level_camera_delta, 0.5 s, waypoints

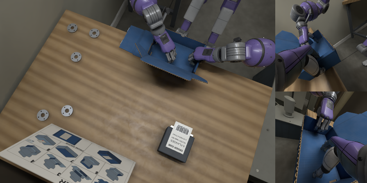R 137 975 503, 5 100 1, 57 -2 -82, 81, tips 14 -3 124, 21 93 126, 4 94 125, -13 94 122. L 283 954 445, 0 100 0, 91 0 -42, 10, tips 15 -36 123, 20 -60 124, 5 -61 123, -12 -62 120. Base. Camera 1792, -1 96 29, 100 1 0

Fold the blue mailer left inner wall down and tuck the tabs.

R500511502500500498483t501508501i500499500m500500501r500500500 L497515501500500500520t500513501i500492501m500492502r500493501 B500500500
